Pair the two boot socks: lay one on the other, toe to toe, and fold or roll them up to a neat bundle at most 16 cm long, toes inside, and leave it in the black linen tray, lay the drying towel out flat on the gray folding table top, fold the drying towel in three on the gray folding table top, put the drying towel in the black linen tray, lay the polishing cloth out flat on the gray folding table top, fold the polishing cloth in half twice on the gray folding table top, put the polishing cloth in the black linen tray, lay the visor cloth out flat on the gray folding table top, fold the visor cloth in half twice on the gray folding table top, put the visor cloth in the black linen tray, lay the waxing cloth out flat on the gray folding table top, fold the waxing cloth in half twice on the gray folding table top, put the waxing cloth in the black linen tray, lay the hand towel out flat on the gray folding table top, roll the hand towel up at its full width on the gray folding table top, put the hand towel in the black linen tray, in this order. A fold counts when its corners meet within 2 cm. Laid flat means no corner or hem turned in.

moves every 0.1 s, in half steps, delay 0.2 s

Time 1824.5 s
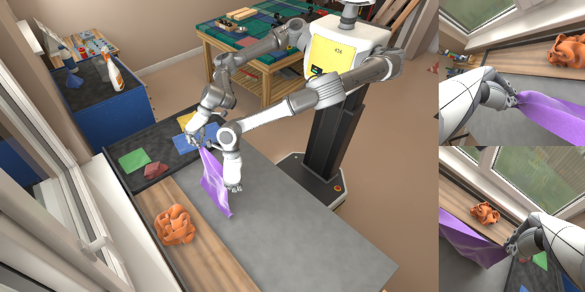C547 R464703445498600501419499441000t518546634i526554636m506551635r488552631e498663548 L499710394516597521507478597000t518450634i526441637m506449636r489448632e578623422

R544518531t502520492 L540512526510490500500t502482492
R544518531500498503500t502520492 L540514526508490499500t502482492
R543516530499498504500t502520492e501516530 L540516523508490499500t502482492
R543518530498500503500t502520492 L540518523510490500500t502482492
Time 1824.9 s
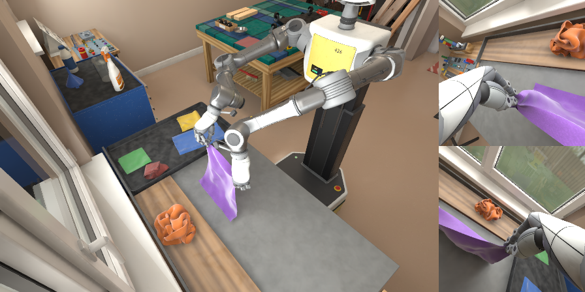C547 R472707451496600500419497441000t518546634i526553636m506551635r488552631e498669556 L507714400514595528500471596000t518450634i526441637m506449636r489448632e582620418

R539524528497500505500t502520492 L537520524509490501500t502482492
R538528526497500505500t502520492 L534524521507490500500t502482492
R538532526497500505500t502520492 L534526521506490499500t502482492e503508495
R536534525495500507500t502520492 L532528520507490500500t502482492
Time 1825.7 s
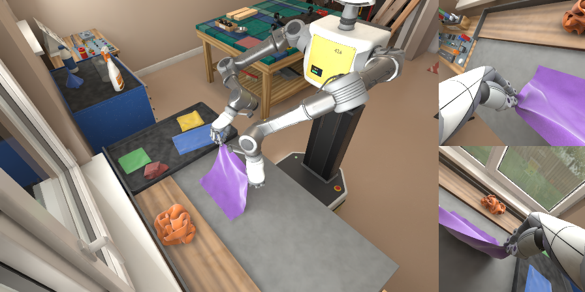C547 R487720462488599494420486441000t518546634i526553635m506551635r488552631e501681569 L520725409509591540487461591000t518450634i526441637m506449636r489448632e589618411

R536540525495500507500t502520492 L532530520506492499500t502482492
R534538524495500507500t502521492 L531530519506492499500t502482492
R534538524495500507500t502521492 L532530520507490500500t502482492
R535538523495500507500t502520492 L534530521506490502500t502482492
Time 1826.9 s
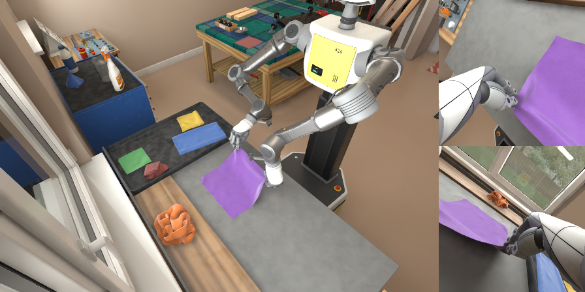C547 R507744478473595483424468444000t518546635i526554636m506551635r488552631e515702587 L540744423497587549472452583000t519450634i526441637m506449636r489448632e595624404

R534534524495500507500t502520491 L533528523505492503500t502482492e517530483
R534534524494500508500t502521492 L533526523503492502500t502482492e524542476
R534534524494500508500t502521492 L534524521503492502500t502482492e528544474
R535534523495500507500t502521492e526520518 L534524521502490504500t502482492
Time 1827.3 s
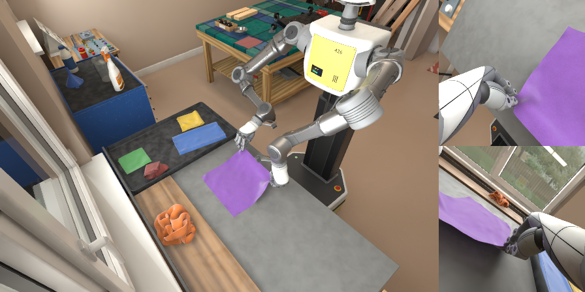C547 R514752483468593479425462445000t518546634i526553635m506551635r488552631e521707592 L546750427492585551468449580000t519450634i526441637m506449636r489448632e598627402

R537534524495500507500t502521491 L537526524504490505500t502482492
R536532525495500507500t502521491 L536522525503490507500t502482492
R529520521495500507500t502521491 L528514520501492506500t502482492e535542478
R521516515t502521491 L522512513500492503500t502482492e546554473
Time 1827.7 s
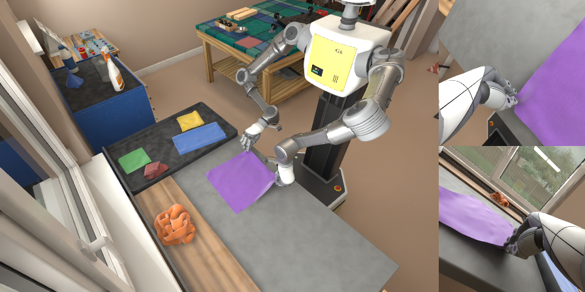C547 R521759487463590476428456447000t518546635i526553636m506551635r488552631e527712596 L553756432485584552464447577000t519450634i526441637m506449636r489448632e603635397

Rt502521491 Lt502482492
R503502502t502521491 Lt502482492
Rt502521492 Lt502482492
Rt502521492 Lt502482492
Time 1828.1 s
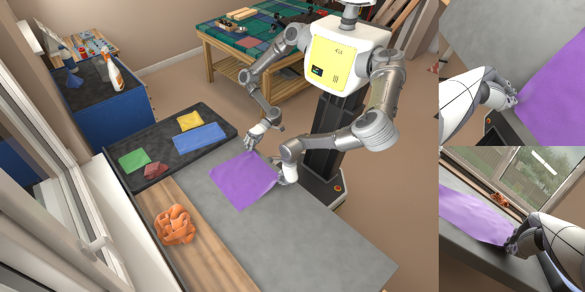C547 R524762490461589475429454448000t518546634i526553635m506551635r488552631e531714599 L556758434482584551462446575000t519450634i526441637m506449636r489448632e610643393

Rt502521491 Lt502482492
Rt502521491 Lt502482492
Rt502521491 Lt502482492
Rt502521491 Lt502482492
Rt502521491 L503500500t502482492
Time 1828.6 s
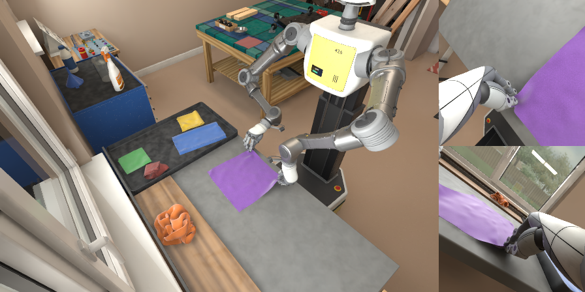C547 R524762490461589475429454447000t518546635i526553636m506551635r488552631e531714599 L556758434482584551462446575000t519450634i526441637m506449636r489448632e610643393

R501498498t502521491 Lt502482492
Rt502521491 Lt502482492
Rt502521492 Lt502482492
R502498501t502521492 Lt502482492
Rt502521491 Lt502482492
Rt502521491 L507498505t502482492e511512495
R500498500t502521491 L514500508t502482492
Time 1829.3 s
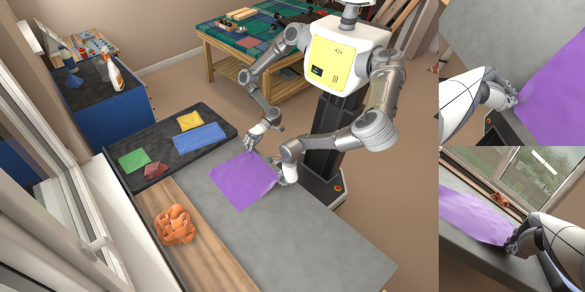C547 R524762490461589475428454447000t518546635i526554636m506551635r488552631e531714599 L556758434482584551462446575000t519450634i526441637m506449636r489448632e611643393

Rt502521491 L519500511t502482492e524526490
R501500498t502521491 L520500509t502482492e531534487
Rt502521491 L515500506500500503500t502482492
R500498500t502521492 Lt502482492
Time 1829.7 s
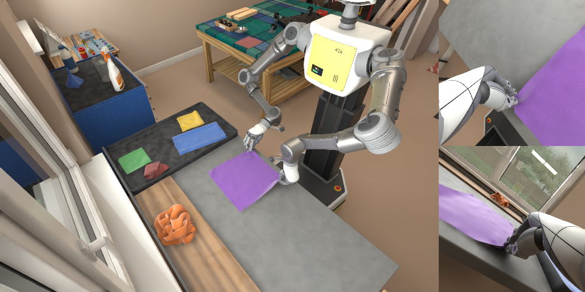C547 R524762490461589475428454447000t518546635i526553636m506551635r488552631e531714599 L559758435482584551462446575000t519450634i526441637m506449636r489448632e614646391

Rt502521492 Lt502482492
Rt502521491 Lt502482492
Rt502521491 Lt502482492
Rt501515494i497493497m500499498r500504501 L503496500498500499500t501488494i497513495m501502497r500497500e506510499
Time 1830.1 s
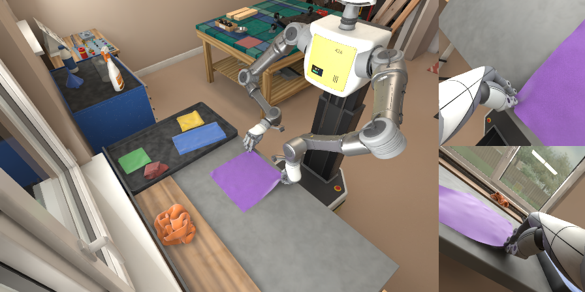C547 R524762489461589475428454447000t518546635i526554636m506551635r488552631e531714598 L560758436481584551462445575000t519450634i526441637m506449636r489448632e617649390

R503496502t499497498i499508501m501513500r500512501 L507494497497498500500t498504499i499499498m501490499r500492500e518522495
R507494505t497481499i499519501m501521500r500522500 L511494495491498499500t497519501i500487500m501483500r500481500e525534496
R509492509501500498500t496477500i500524501m500523502r500523499 L513496495486498495500t496523501i499487498m500479500e523546499
R509490509503500495500t497479500i499521499m500516500 L512498496483500493500t496524501i499488499m500482500r500491499e517554504
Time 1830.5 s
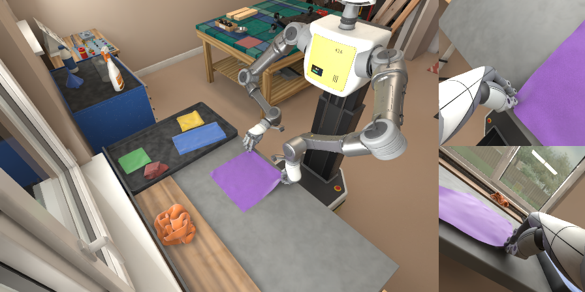C547 R524762489461589475428454447000t518545634i526554636m506553635r488556632e531714598 L561758436481584551462446575000t519450633i526440637m506448635r489445631e619651389

R507490507505500493500t498491500i500511498m500509500 L511498498481500492500t498510500i500495499m500491500r500493500e511556508
R504490505503500495500 L507498500481500492500t500502500m500498500e505556513
R504492505502500497500i500500499 L506500502480500491500e500558517
R504492505503500495500t500501500 L505502503480500491500t500498500m500501500r500499500e495560521
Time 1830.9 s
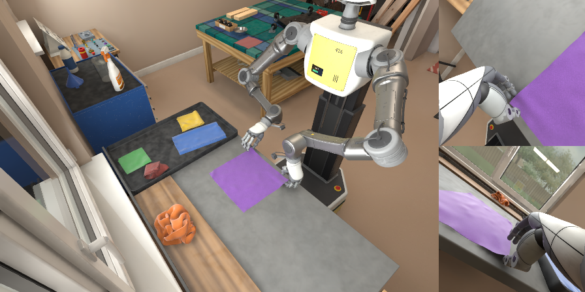C547 R526760491464590476427457446039t514522634i525579636m506577635r488578631e531713599 L563757434485590541459457581033t514475634i525426635m507425635r489430631e624661390

R504490505503500495500 L505502503480500491500e494556523
R504488505503500495500 L505502503480500491500e493552524
R505488503503500495500 L504502501479500492500e492548526
R505488503505500493500 L505504503480500493500e489546526
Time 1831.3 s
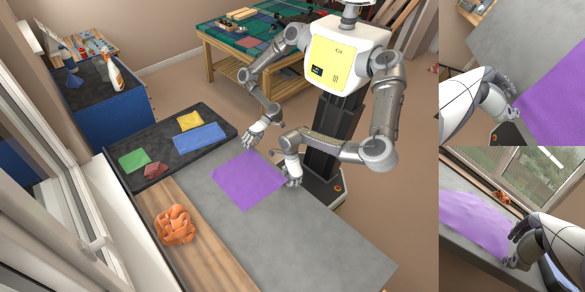C547 R526759492467592479426461445040t514523634i525579635m507579636r488579631e530712600 L564758434492596528457472586030t515473634i525426635m507426635r489426631e624673393

R502488504507500493500 L505504503481500492500e488542528
R503486502509500491500 L504504501480500491500e486540530
R503484502507500490500 L504506501480500491500e485538531
R503486502506500492500 L503506502483500493500
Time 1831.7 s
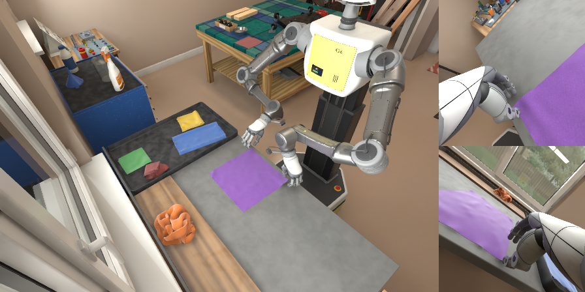C547 R527757493472594482424466444039t514523634i525579635m507579636r488579631e528711600 L565758434498599514455487589030t515472634i525426635m507426635r489426631e622682399

R503490502505500493500 L503504502486500495500e488522521
R503492502 L502500501492500497500
R502496501501500498500
L502498501
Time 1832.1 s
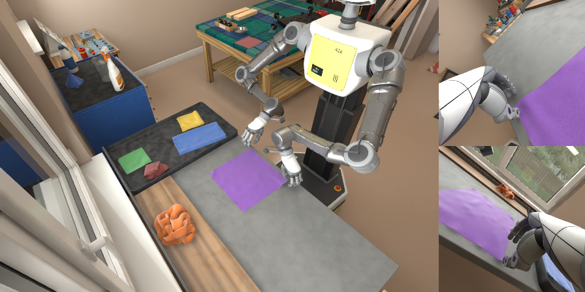C547 R528755493477596486422474443039t514523634i525579635m507579636r488579631e526710599 L566759433504600502455500589030t515472634i525426635m507426635r489426631e619688404

hold
Rm500499499 Lr500501500
R501494498t501503500i500497500m500495499r500496500 L502490501500502500500t501496500i500503500m500504500r500504500
R500488497502500497500t501507500i500493500m500495500r500495500 L500476500500506500500i500504500r500505500
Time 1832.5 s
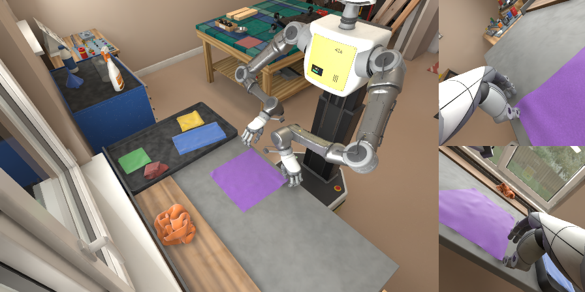C547 R528754494478597487422475442039t514523634i525579635m507579636r488579631e526709599 L566760434505600501455501589030t515472634i525426635m507426635r489426631e619689404

R496482495503500495500t501509500i500491500 L500462500500514500500t501496500i500504500m500504500e489468485
R496478492505500493500t500503500i500496500m500496500r500495500 L499456502500518500500i499500500m500501500
R496480492506500495500t500503500i500496500m500495500r500495500 L496460502499526502500t501490497i499505498m500502499e488460482
R496482492506500495500t499500500i500499500m500499500 L494468501499532502500t500500501i500501500m500501500
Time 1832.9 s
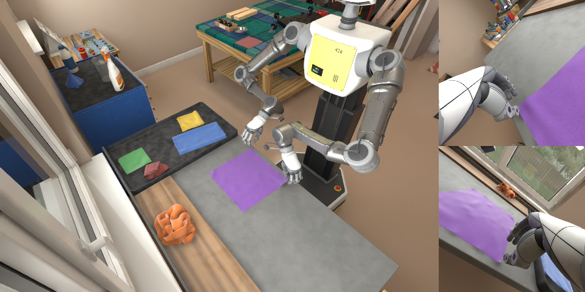C547 R527752493481597488422478442026t515530634i525571635m507574635r488574631e525709598 L565754434505600500461501592022t515468634i525430635m507430635r489431631e618686403

R496486492505500493500t501511497i499494498m500498499e483488483 L493474503499536502500t500496499i500503500m500501500
R496488492503500495500t500500501i500499500m500498500 L495478504500536500500t500490497i499505499m500503499
R495490494503500495500t500502500i500499500m500499500 L494480505502536501500t500502500i500500501m500500501
R495490494503500495500t500511497i500494499m500496499 L491482506500536503500m500499501
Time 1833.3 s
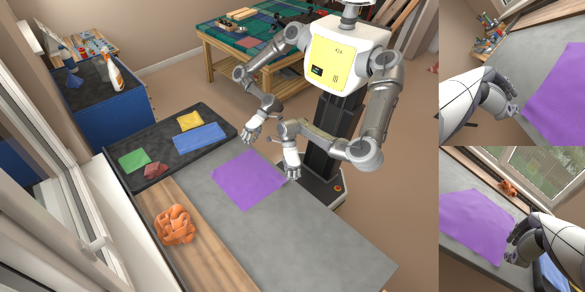C547 R526749491485599492421483441017t516535633i524567634m507570635r488570631e522707594 L564748434504600499484502599016t516464634i525432635m507431635r489431631e617678399

R495490494503500495500t500499500i500501500m500499500 L491484506500536503500
R496492492503500495500i500503501m500500501 L491488506500536503500e501470488
R495494494503500495500i500504501 L491492506500536503500
R495496494503500495500i500501501 L491494506500536503500
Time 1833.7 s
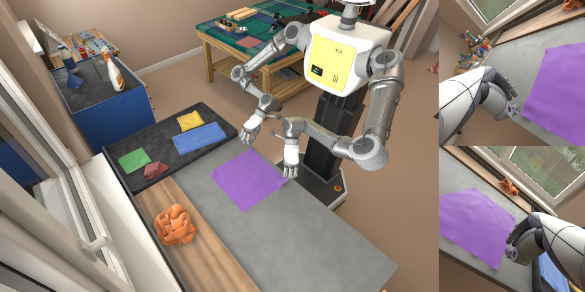C547 R525747490489599495420488441012t517538633i524566634m507568635r488569631e520705592 L561744435502600498511502599019t516466634i525432636m507431636r489431631e617673396

R496496492503500495500 L492496504500536503500
R496496492503500495500 L492498504502536501500e508474489
R496498492503500495500 L492500504502536501500
R496500492502500497500 L489498505500536500500
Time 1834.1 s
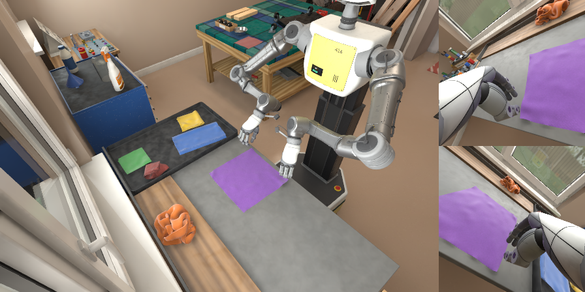C547 R524746488493600497420493441020t516533634i524568636m507569636r488569631e518704590 L559744436500600498537502593019t516467634i525432636m507431636r489431631e619668394

R496502492502500497500 L492500504500536500500
R494500491502500497500 L490500503502536501500
R494500491503500495500 L490502503502536501500e511476488
R494500491 L492502501502536501500
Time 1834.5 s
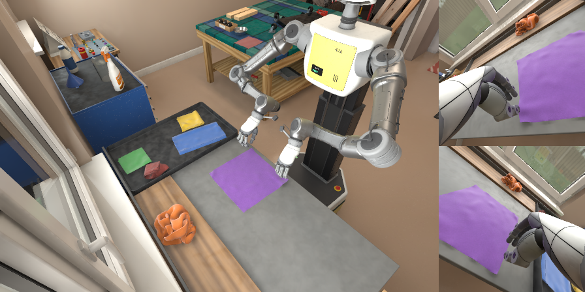C547 R522747486496600500420497440020t516532634i524568636m507569636r488569631e517703588 L557744437500600498560502580019t516467634i525432636m507431636r489431631e620663392

R496502492502500497500 L492502501502530501500
R499502494 L493500503502522501500
R500500497501500498500 L497500500500514500500
hold
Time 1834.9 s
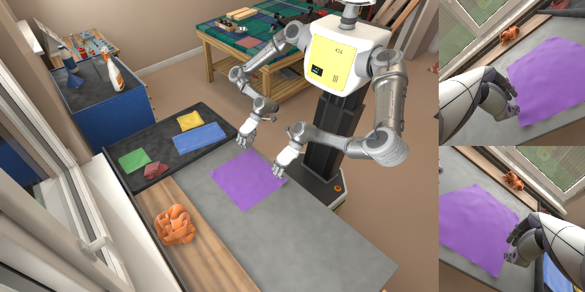C547 R521748484499600502420500440020t516532634i524568636m507569636r488569631e516703585 L555745437500600498577502563019t516467634i525432636m507431636r489431631e623659389

hold
hold
hold
hold
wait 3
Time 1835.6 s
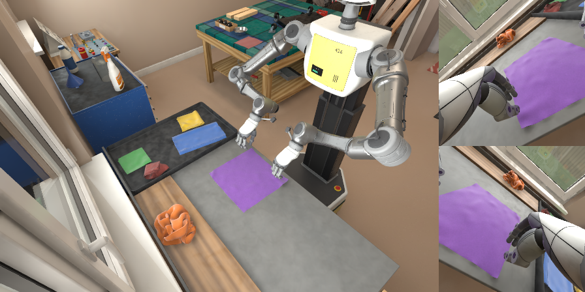C547 R521748484499600502420501440020t516532634i524568636m507569636r488569631e516703585 L554745437499600498580501560019t516467634i525432636m507431636r489431631e624658389

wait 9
R500506500 L500506500
R498516499 L497516498
R498526499e502504497 L496526495e497512505
R498532496 L496530495
R498534496 L496532495
R498534496 L495532494
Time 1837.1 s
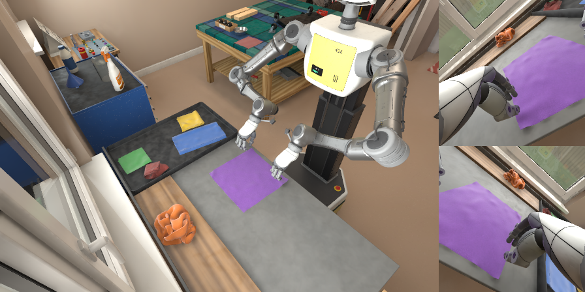C547 R521751484499600502420501440020t516532634i524568636m507569636r488569631e517704585 L554748437500600498580501560019t516467634i525432636m507431636r489431631e623660389

R498536499 L496534495e497520508
R498536499 L495534497
R498528499 L497530498
R499520502 L500522500
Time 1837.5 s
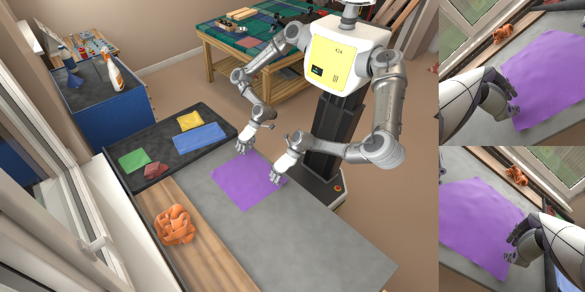C547 R520759483499600503420501440020t516532634i524568636m507569636r488569631e519706584 L552756435500600498580501560019t516467634i525432636m507431636r489431631e623664391

R502508501
R502502501
L502498501
hold
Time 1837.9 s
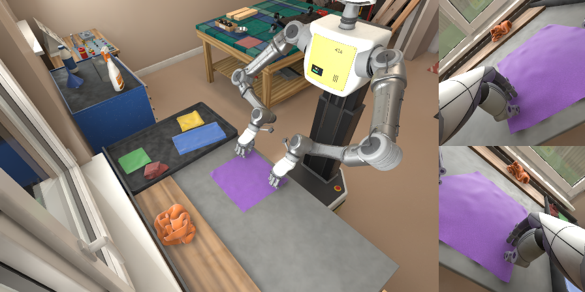C547 R519764482499600502420501440020t516532634i524568636m507569636r488569631e520707585 L552761435500600498580501560019t516467634i525432636m507431636r489431631e623668392

hold
R502500501 L502500501
R502502501 L502502501
R502502501 L502502501
R502502501 L502502501
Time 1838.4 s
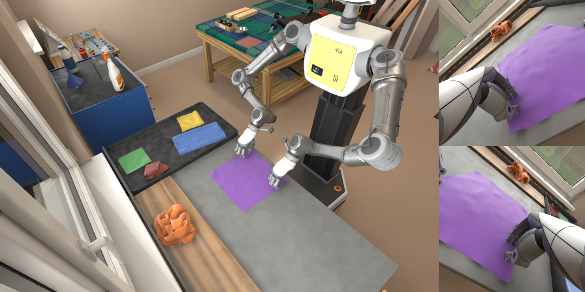C547 R519764482499600502420501440020t516532634i524568636m507569636r488569631e520707585 L552761435500600498580501560019t516467634i525432636m507431636r489431631e623668392

R502504501 L502502501
L502502501
L502502501
R502502501
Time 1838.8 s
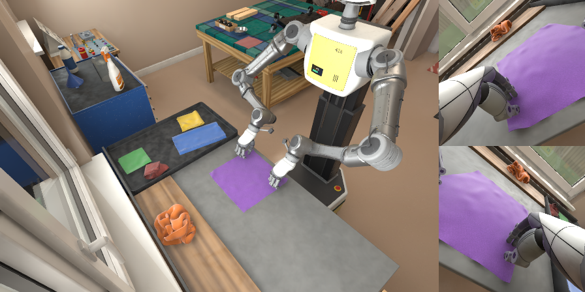C547 R519764482499600502420500440019t516532634i524568636m507569635r488569631e521708585 L552762435499600498580502560019t516467634i525432636m507431636r489431631e623668392

hold
Ri501501500
R503502502 L503502502i500499500
R508502506 L508502506
R515502510 L515502510i501499499
R517504514 L520502514m500500499
R517502514 L521502515
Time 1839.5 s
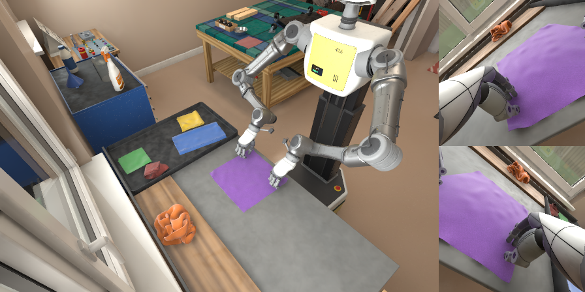C547 R520764483499600502420500440020t516532634i525569636m507569635r488569631e521708585 L552762436499600498580502560020t516467634i525431636m507431635r489431631e623669392

R517502514 L520502514i500500501
R517504514 L518502513t500498500i499500500m500501500r500503500
R518504513 L520502514t500492498i499504499m500502500r500504500
R518502513i499500500m500500499 L520504514t501486496i499508498m500504499r500504500
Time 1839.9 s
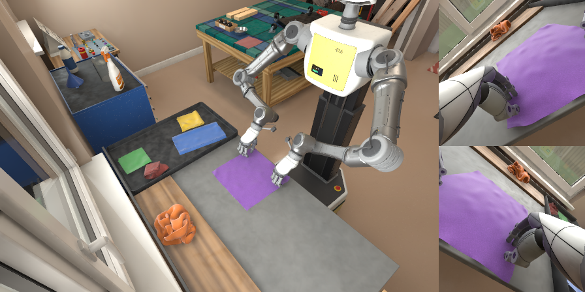C547 R523765485499600502420500440020t516533634i525569636m507569635r488569631e522709587 L556762438499600498580502560019t516466634i526430635m507431635r489431631e625670392

R515504513 L520502514t501489497i499506499
R515504513t500500501 L520502514t500496499m500502500r500502500
R517502514m500500501 L520502514t498512504i501494502m500496502r500496500
R517504514t500502500i500497500r500497500 L518502513i501492502
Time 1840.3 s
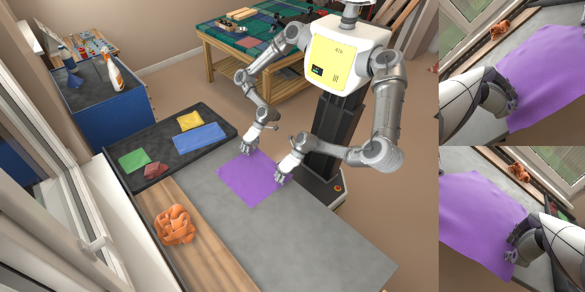C547 R526765487499600502420500440020t516533634i525569636m507569634r488569631e524710589 L560762441499600498580502560002t518454631i524437634m506435634r489435631e626672392

R510504510t500506498i500494499m500498500r500494500 L513504509i501492502
Rt500506498m500497499r500493500 Lt499505500m500497501
Rt500503499 Lt499506501
Rt499499500i500499500m500500501
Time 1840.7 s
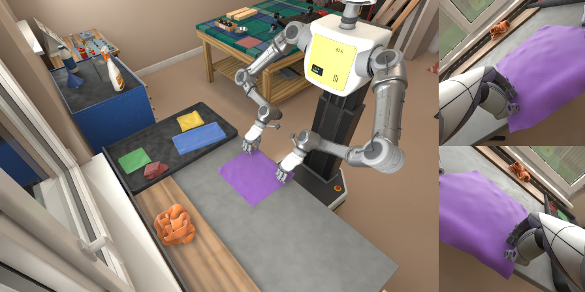C547 R529765489499600502420500441013t516538633i524566635m507568635r488565631e525711591 L562762443499600498580502560016t516463634i525431635m506432635r489431631e628674393

Rt499497501i500501500 Li501498501
Rt499497501
Rm500501500
Rr500499500 L502506501
Lt500503500i501499501
R502498504499500502500t499497501i500501501m500501501r500501500 L503502502500500500500t499506500i500496501m500496501r500497500
R504488505498500503500t499492501i501506501m500506501r500508501 L507492505498500503500t498510499i500492500m500492500r500494500
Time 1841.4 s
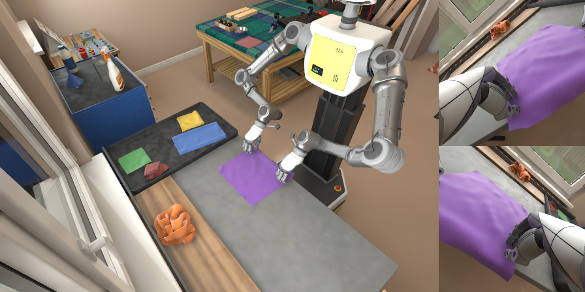C547 R529765489499600502420500441012t516538633i524565635m507566635r488562631e525711590 L562762443499600498580502560020t516467634i525431636m506431635r489431631e628674392

R509478509494500508500t498486501i500513501m500512501r500514501 L510480507494500508500t498512500i500487500m500488500r500491500
R514470512492500511500t498485500i500515500m500514500r500517500 L513470506492500511500i500489499m500489500r500489500
R517470514490500518500r500513499 L516470509488500516500i500495499m500494500e504508501
R518476515485500521500r500508499 L518480510483500520500t500501500m500499500r500496500
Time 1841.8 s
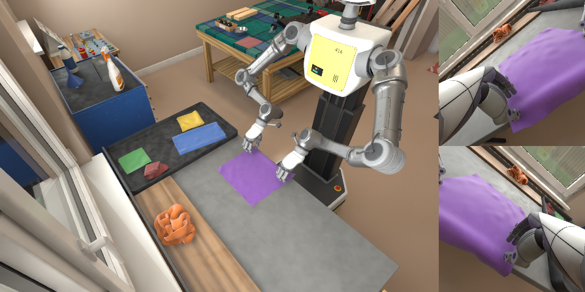C547 R529762490495600499420496441030t515528634i525574636m507575636r488572632e526711592 L563759444495600496580507560041t514478634i525421636m506421636r489424631e629675392

R520486517483500525500m500501500e523512526 L521488512481500523500i500501500
R519492518482500526500 L524492512482500526500
R521496519480500528500 L526494511480500528500
R521498519480500528500e528510527 L526496511480500528500
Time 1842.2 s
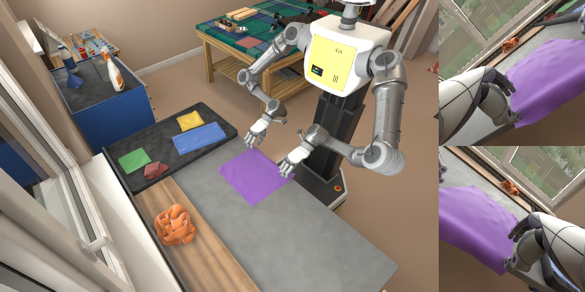C547 R532757493480597488422477442045t514520634i525582635m507582635r488582631e530713597 L567755446480597484577525558046t514480634i525418635m506418636r489418631e630679394

R521500519482500526500 L527500514482500526500e525554523
R518504520480500525500 L525504513482500526500e539562528
R519510521480500528500 L528510512480500528500e547564531
R521516522480500528500 L528512512480500528500e547560533
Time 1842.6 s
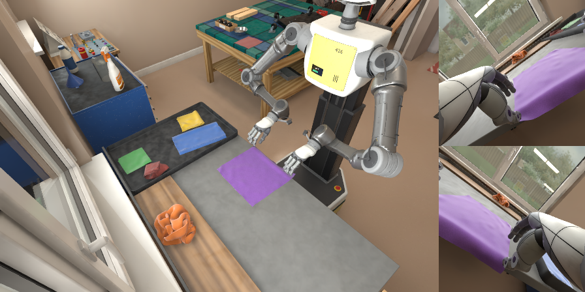C547 R535757496462589475428454447046t514520634i525582635m507582635r488582631e535716603 L572754448462588471571547553045t514480634i525418635m506418636r489418631e635689398

R522520521482500526500 L526518511480500528500e548558536
R519524518482500526500 L523522509480500528500e544556538
R516528516482500526500 L519528508480500528500e542552542
R510532510480500525500 L514534505482500526500e538550544
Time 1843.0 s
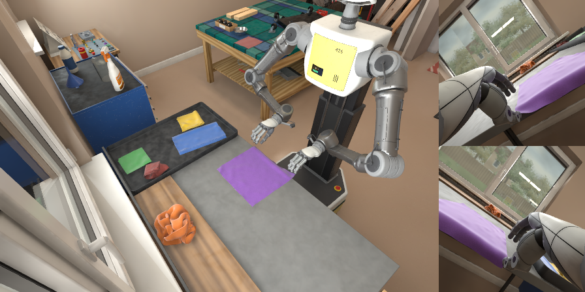C547 R538759500445575463439434455046t514520634i525582635m507582635r488582631e541718607 L577757450447574460559567545045t514480634i525418635m506418636r489418631e645702405

R507536505482500526500 L508538503482500526500e532548545
R500540503483500525500 L502540501482500526500e527546548
R496536499486498520500 L495534497485500521500e523538543
R485522490493498510500 L486520488492500511500e520520524
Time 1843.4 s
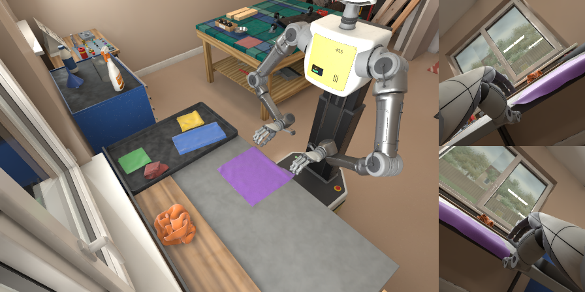C547 R539766501432557454454418466046t514520634i525582635m507582635r488582631e546721605 L579764451434556450545583534045t514480634i525418635m506418636r489418631e652712414

R477508484498500503500 L480508483e517506507
R474500482 L477500481
R479498485 L482500485e506500499
hold
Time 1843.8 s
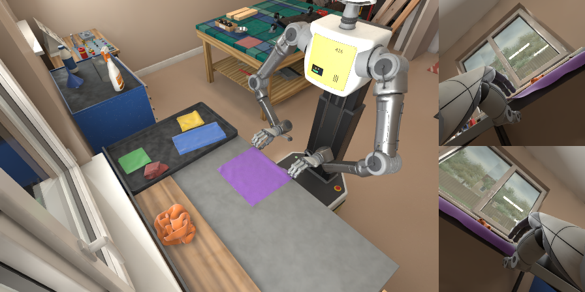C547 R536769499429550450460413470046t514520634i525582635m507582635r488582631e547723600 L575767448430548447538588529045t514480634i525418635m506418636r489418631e657718420

R498498499
hold
hold
hold
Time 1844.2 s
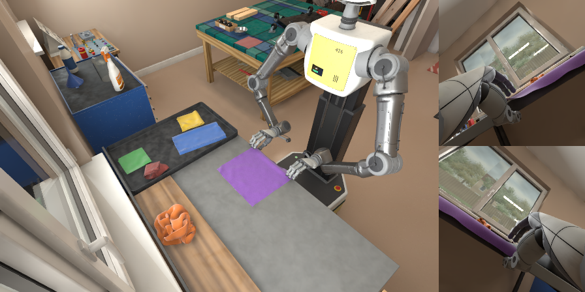C547 R533769497429550451460413470046t514520634i525582635m507582635r488582631e545723599 L573767446430548447538588529045t514480634i525418635m506418636r489418631e658718420

R500494500t501503500i500497500m500497500r500498500 L500494500t500497500i500503500m500503500r500503500
R499490502t501505500i500495500m500495500r500495500 L500490500t501495500i500505500m500506500r500505500
R500488503t501505500i500495500m500495500 L500488503i500505500r500505500
R502488504t501504500i500495500m500495500r500496500 L502488504t501496500i500505500m500506500r500505500
R505488503t501504500i500495500m500495500r500496500 L505486503t501496500i500505500m500506500r500505500
